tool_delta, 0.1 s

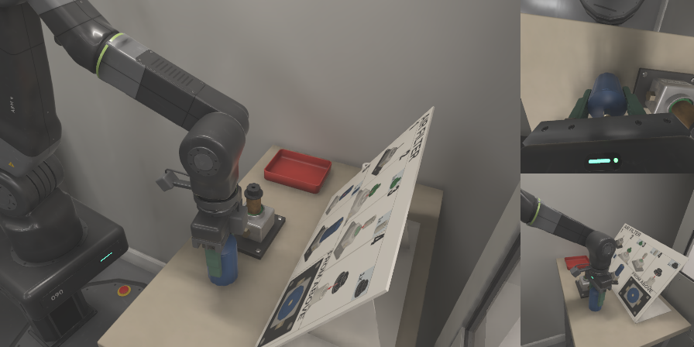R -65 512 447, 0 100 0, 26 0 97, 53. Camera 1443, 0 60 80, 100 0 0

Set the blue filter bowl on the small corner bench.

R500500502500500500490
